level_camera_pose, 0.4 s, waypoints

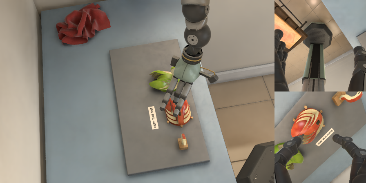R 55 1142 721, -20 94 -29, -44 -35 -83, 59, tips 0 -46 145, 23 102 129, 0 31 147, -23 100 131. L 308 867 271, 0 100 0, -82 0 57, 126, tips 0 76 145, 23 -74 147, 0 -74 147, -23 -74 147. Base. Camera 1270, -6 84 54, 100 8 0
R514786430480594471456465417059t500500500i500500500m500500500r500500500 L577717318500600500418500557126t500500500i500500500m500500500r500500500 B500500500

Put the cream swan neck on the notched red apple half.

R513785428489595472483471406035t500516500m500490500r500503497
